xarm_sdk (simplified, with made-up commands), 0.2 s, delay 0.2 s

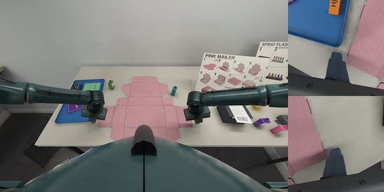R 394 -293 35, 0 -38 -93, -1 -93 38, 0. L 398 279 35, 0 38 -93, 0 -93 -38, 0. Base. Head 0 50. Camera 106 0 597, 64 0 -77, 0 -100 0
right.set_servo_cartesian([393.9, -293.4, 34.6, 158.0, 0.0, -0.5])
right.set_gripper_position(0)
left.set_servo_cartesian([397.9, 279.2, 35.0, -158.0, 0.2, -0.1])
left.set_gripper_position(0)
base.move(0.0, 0.0, 0.0)
head.move(0.0, 50.0)

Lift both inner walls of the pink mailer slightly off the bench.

right.set_servo_cartesian([394.1, -291.9, 13.3, 158.0, -0.1, -0.4])
left.set_servo_cartesian([396.8, 277.4, 14.1, -158.1, 0.3, 0.0])
base.move(0.0, -0.2, 0.0)
head.move(0.1, 49.9)
